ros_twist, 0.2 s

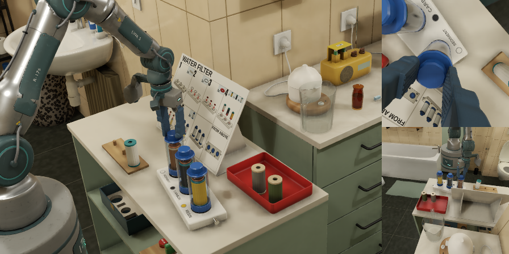R 448 338 966, 0 0 -100, -76 66 -1, 36. Base. Camera 394 -1164 1838, 7 86 -50, 99 -14 -10

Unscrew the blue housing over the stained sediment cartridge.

twist: {linear: {x: -0.013, y: -0.038, z: 0.005}, angular: {x: 0.05, y: 0.01, z: 2.20}}
gripper: {position: 0.027}
cmd_vel: {linear: {x: 0.000, y: 0.000}, angular: {z: 0.00}}
